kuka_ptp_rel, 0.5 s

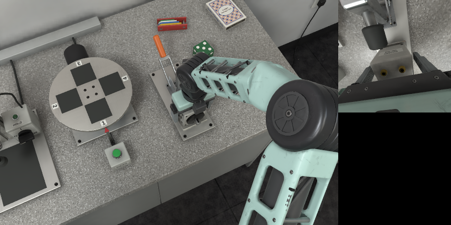R joints 5 51 41 103 -47 45 15, 688 87 60, 0 0 -100, 71 -70 0, 98. Torso joints 780. Camera 292 11 949, 38 14 -91, 34 -94 0

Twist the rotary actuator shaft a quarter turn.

PTP_REL {A1 -4.58, A2 -4.67, A3 -5.51, A4 6.12, A5 -5.93, A6 -3.88, A7 8.55}
